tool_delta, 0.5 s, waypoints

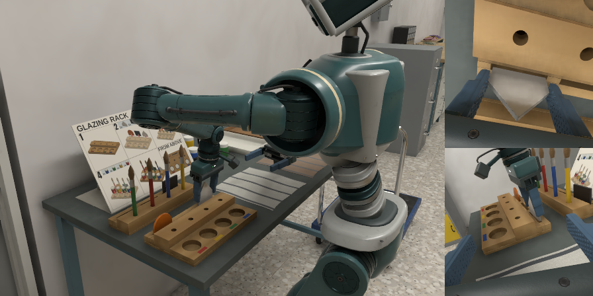R 124 497 1200, -77 9 -63, -63 0 78, 110. L -59 556 1092, -11 99 9, -59 1 -81, 69. Base. Camera 614, 0 35 94, 100 1 0

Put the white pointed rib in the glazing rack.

L501499514500500500491 B500500500
